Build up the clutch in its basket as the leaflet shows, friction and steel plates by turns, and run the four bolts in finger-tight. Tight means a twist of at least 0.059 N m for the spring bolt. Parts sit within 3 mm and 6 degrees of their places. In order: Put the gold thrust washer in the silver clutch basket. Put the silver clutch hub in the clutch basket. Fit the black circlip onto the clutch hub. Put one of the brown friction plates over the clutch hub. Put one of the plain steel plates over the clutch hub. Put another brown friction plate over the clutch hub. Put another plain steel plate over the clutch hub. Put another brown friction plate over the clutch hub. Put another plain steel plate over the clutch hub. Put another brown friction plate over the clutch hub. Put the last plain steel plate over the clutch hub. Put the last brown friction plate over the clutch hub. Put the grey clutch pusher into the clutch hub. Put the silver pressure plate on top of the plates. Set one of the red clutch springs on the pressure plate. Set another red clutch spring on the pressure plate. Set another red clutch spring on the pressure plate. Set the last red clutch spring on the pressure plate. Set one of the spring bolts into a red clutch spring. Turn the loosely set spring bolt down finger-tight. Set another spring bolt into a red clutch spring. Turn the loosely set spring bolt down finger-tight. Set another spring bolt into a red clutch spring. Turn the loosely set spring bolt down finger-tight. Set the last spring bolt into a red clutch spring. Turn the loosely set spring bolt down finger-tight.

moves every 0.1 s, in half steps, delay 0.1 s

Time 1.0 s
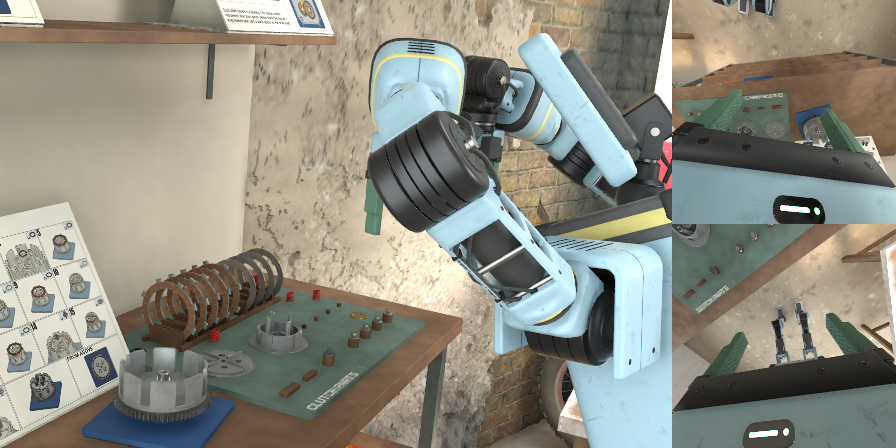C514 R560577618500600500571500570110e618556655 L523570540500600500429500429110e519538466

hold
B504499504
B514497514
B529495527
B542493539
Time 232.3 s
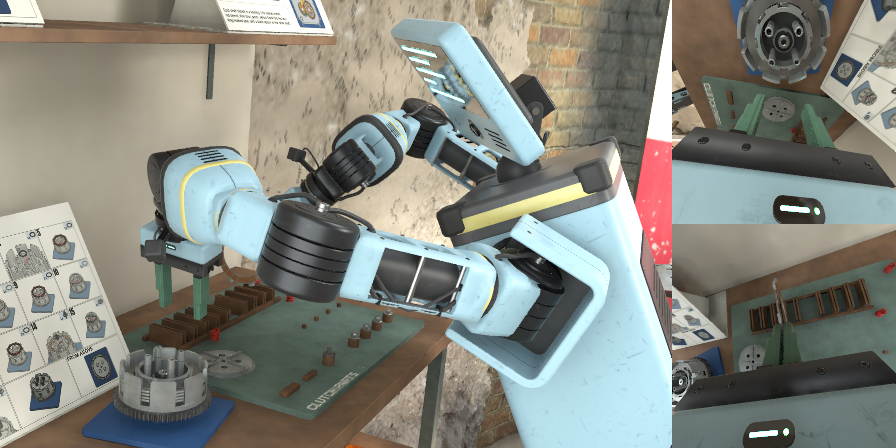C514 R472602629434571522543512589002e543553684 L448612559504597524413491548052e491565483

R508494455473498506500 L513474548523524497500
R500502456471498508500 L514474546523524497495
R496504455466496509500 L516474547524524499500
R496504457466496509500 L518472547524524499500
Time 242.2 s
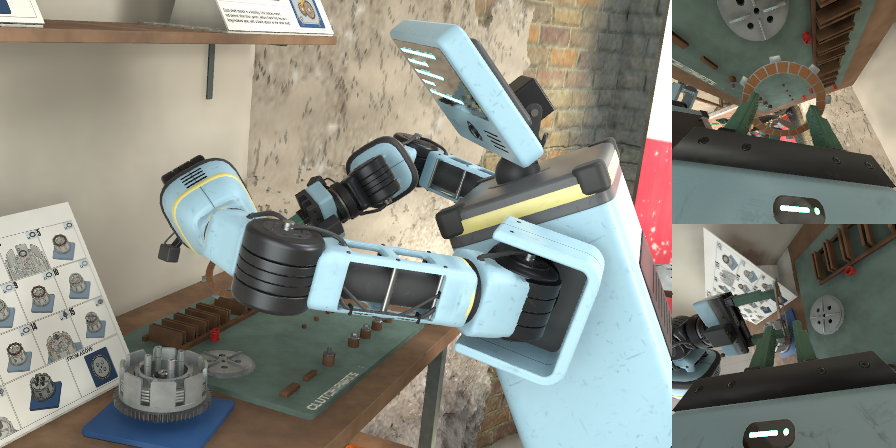C514 R476600602421555471530574560025e543570692 L464608597529575559446462575067e483574496

R543498557510492485507e552476548 L488506472490492503500e501496496
R544506571513492482500e535482527 L484510455481488503500e511478479
R544510575513490480507e564486549 L478512440475486507500
R544512577511488479500 L473512434473484508500
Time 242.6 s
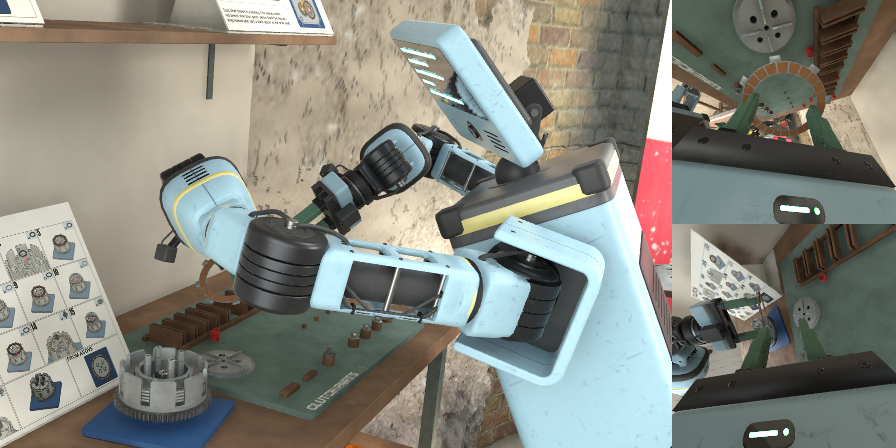C514 R485599614428564472534567566040e552567701 L462609592525580554442467575067e484572494

R543510579513488480506 L471516431471482508500
R544508577515490480500 L472512429471482506500
R546508577513490480508 L472512427471484506500
R546508577513490480500e562500531 L472512427471484508500
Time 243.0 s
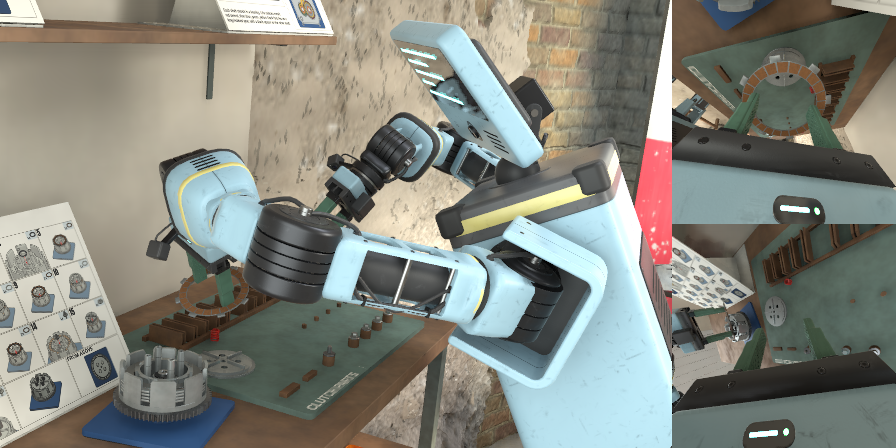C514 R494601629439575472536557574053e567566711 L457611579516590541435478573067e487568489

R545508579515490480507 L474512430471482508500
R545508579515490478500 L476512430471482508500
R545508579513490478506 L476514430473484506500e510486489
R545506579513490480500 L475518432475486505500
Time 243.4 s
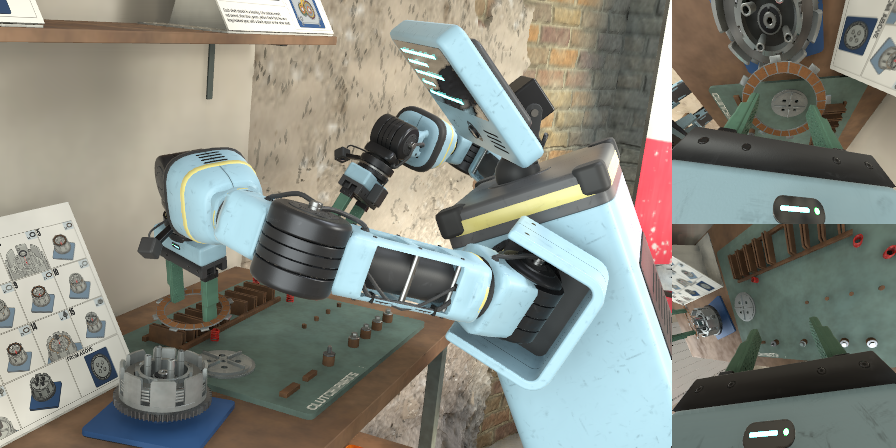C514 R505602648455586477538541583068e580567717 L450614561506598520426491567067e489565486

R545506579515490480508 L478522438477488505500
R545508579515490480500 L483526447481492505500
R545508579515490480507e541504510 L486528458487494504500
R545508579513490480500 L492530473494496501500
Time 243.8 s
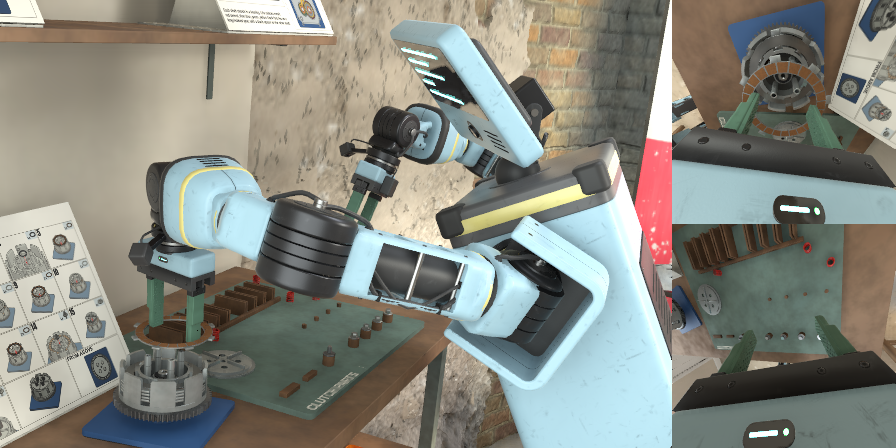C514 R515604665470594483536527589082e590570721 L446619548501600504421498561067e491565484

R545506579515490478507 L496528487496498501500
R545508579515490478500 L499530496
R543504579515490480504 L498522500
R541504579513492482500 L500516500
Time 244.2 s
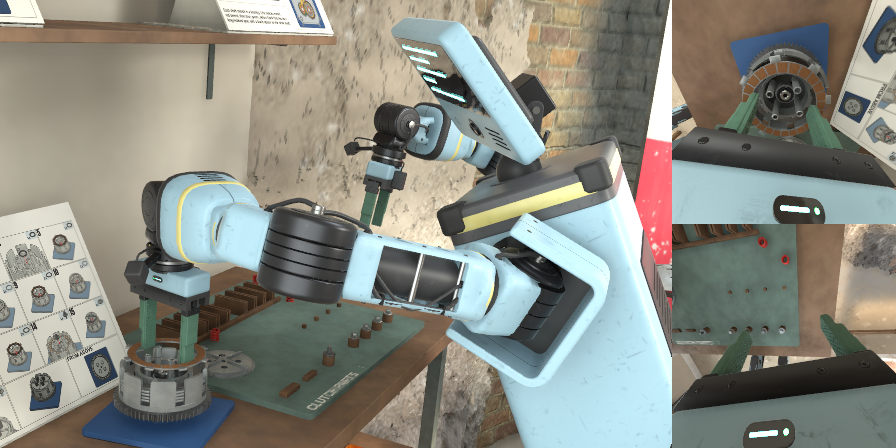C514 R524605680484598490532515594096e598571722 L445625544500600500419500559067e491566482

R537504568512492484500 L500510500
R527504548510494487500
R516502529505496491500
hold
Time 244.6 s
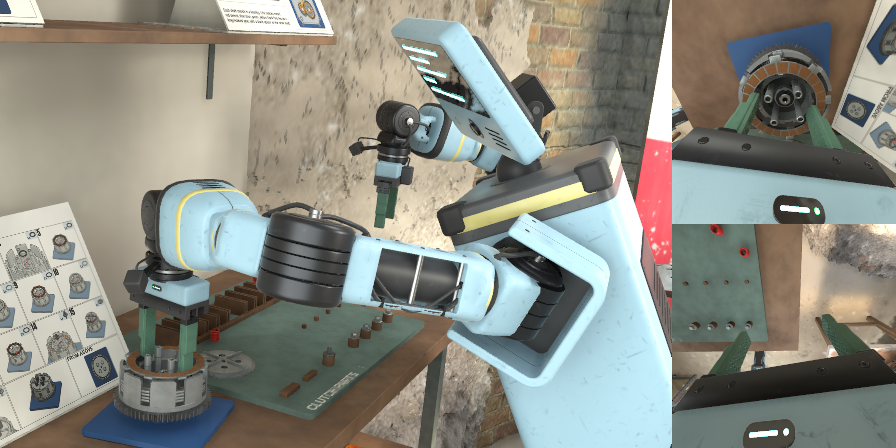C514 R533606696498600499526502596100e603573723 L444628544500600500419500559067e491568482

hold
R500500500
hold
hold
hold
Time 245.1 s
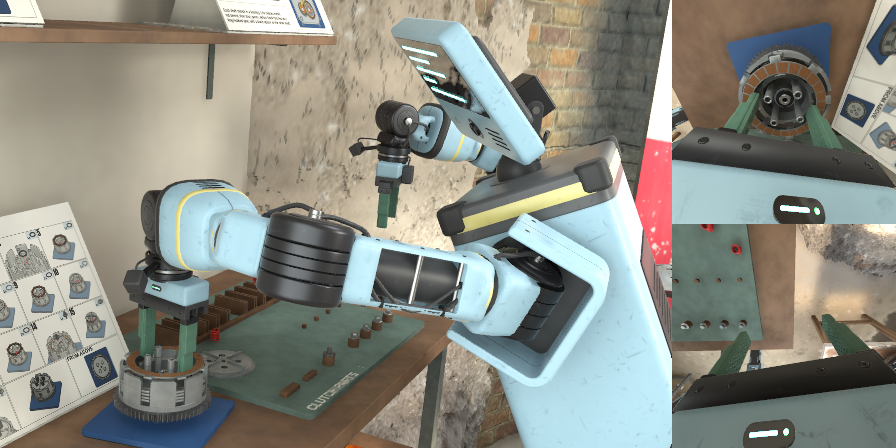C514 R534606698500600499525501597100e603573723 L444628544500600500419500559067e491568482

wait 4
L500502500500498500500
hold
L498504502
L498506502
L500506500
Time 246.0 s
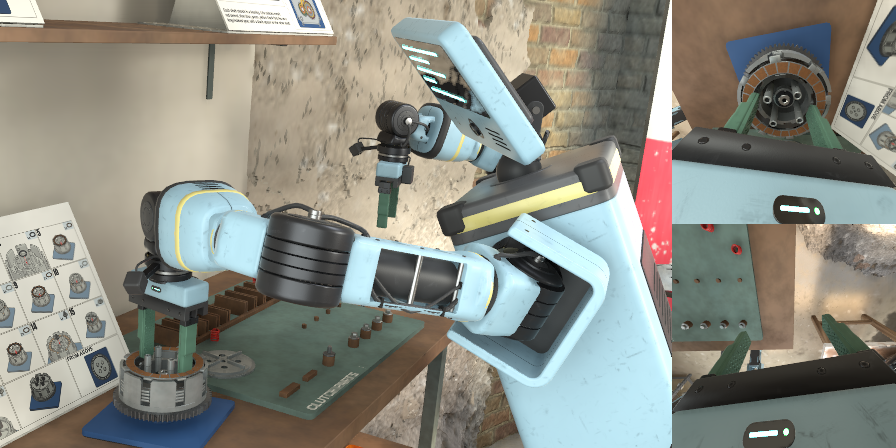C514 R534606697500600500526501597100e603573723 L444628544500600500419500559067e490568482

L500506498
L500506500
L500506500
hold
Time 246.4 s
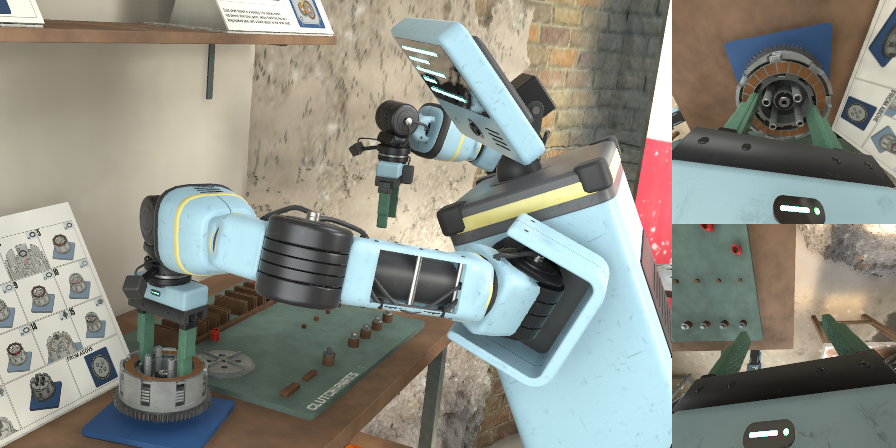C514 R534606697500600500526500597100e603573723 L444630544500600500419500559067e490568482

L500502500
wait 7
L500500502
hold
hold
hold
L500500500500500500493
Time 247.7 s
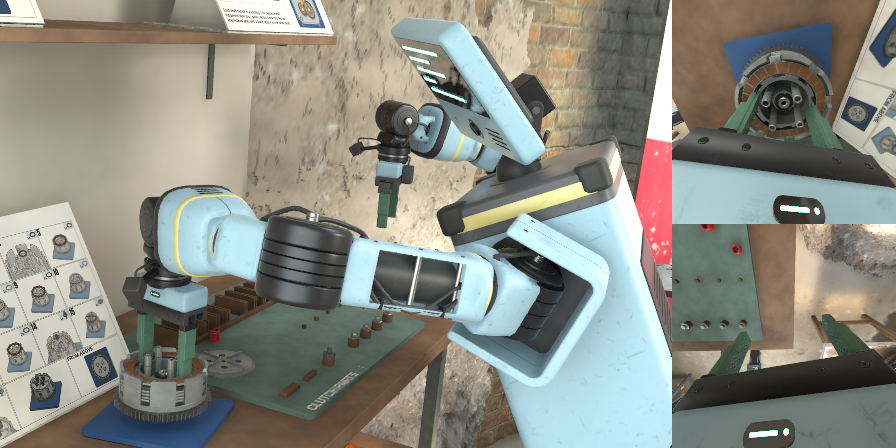C514 R534606697500600500526500597100e603573723 L444630544500600500419500559067e490568483

hold
hold
L500500500
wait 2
L500500500500500500504
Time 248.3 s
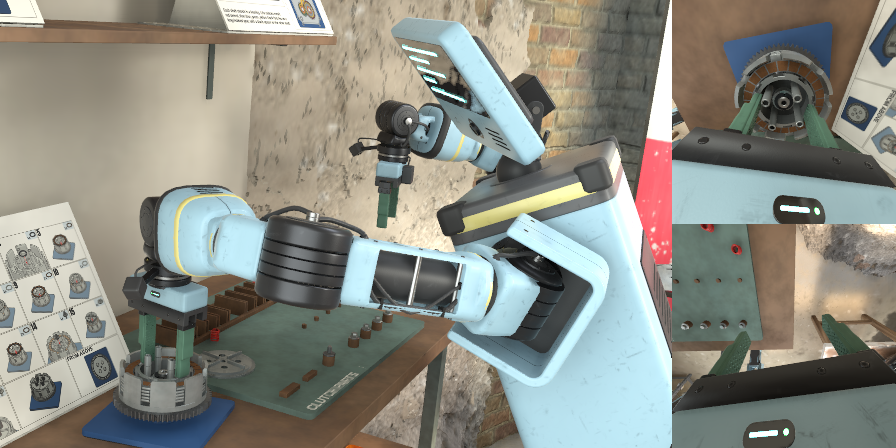C514 R534606698500600500526501597100e603573723 L444630544500600500419500559060e490568483

hold
L500500500500500500497
hold
hold
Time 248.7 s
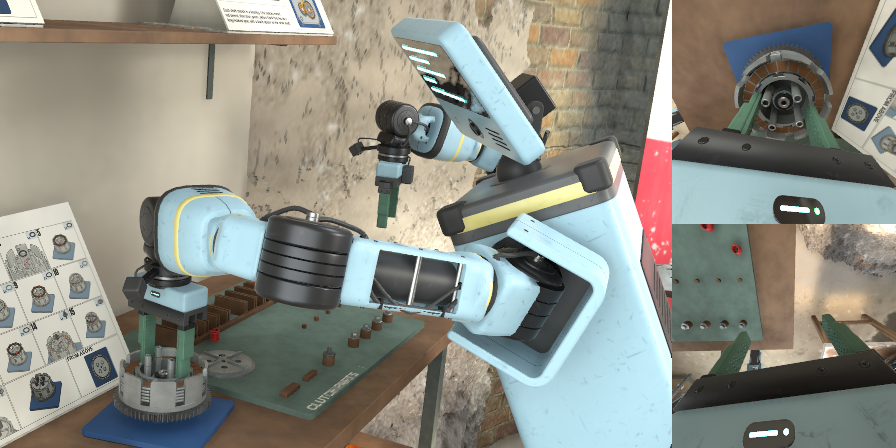C514 R534606698500600500526501597100e603573723 L444630544500600500419500559061e490568483

L500496500
L500492500
L500484500
L502476500500500500497
